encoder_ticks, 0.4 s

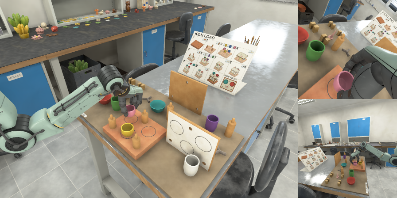R joints 17 6 113 23 -89 -34, 567 -52 104, 0 0 -100, 92 38 0, 44, tips 19 23 149, 31 87 150, 8 86 150, -14 52 68. Torso joints 753. Base. Camera 215 -606 645, 51 61 -60, 77 -64 0
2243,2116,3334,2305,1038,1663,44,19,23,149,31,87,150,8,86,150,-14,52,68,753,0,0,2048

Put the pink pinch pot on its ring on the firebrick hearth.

2243,2107,3316,2293,1069,1674,29,20,33,148,31,80,149,9,82,149,-14,52,68,753,0,0,2048
